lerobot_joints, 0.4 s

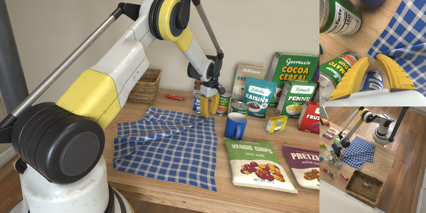R joints -21 59 125 -3 82 -70, 728 248 777, 15 0 -99, -99 -2 -15, 26. Torso joints 41. Camera -12 -364 1284, 52 72 -46, 82 -56 5
{"j1.pos": -20.6, "j2.pos": 58.9, "j3.pos": 125.1, "j4.pos": -3.1, "j5.pos": 81.9, "j6.pos": -70.4, "grip.pos": 23, "t1.pos": 41.3}

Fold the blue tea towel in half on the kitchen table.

{"j1.pos": -21.7, "j2.pos": 49.1, "j3.pos": 122.0, "j4.pos": -3.9, "j5.pos": 80.9, "j6.pos": -68.7, "grip.pos": 23, "t1.pos": 41.4}
